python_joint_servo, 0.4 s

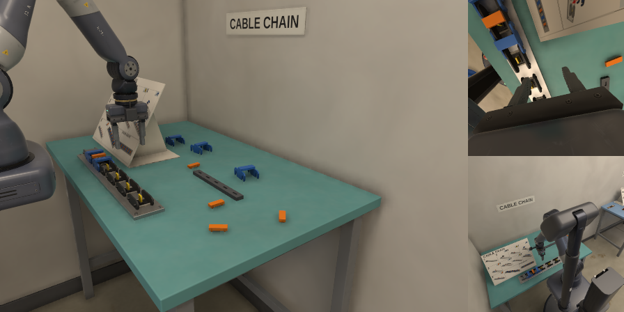R joints -13 37 109 1 34 -75, 406 85 104, 0 1 -100, 100 -4 0, 66. Torso joints 538. Base. Camera 64 -901 414, 57 75 -33, 80 -60 1
arm.servo_j([-0.235, 0.638, 1.909, 0.010, 0.595, -1.301])
arm.gripper.move(0.066)
torso.move(0.538)
base.move(0.000, 0.000, 0.000)

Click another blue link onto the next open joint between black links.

arm.servo_j([-0.033, 0.740, 1.682, -0.005, 0.725, -1.445])
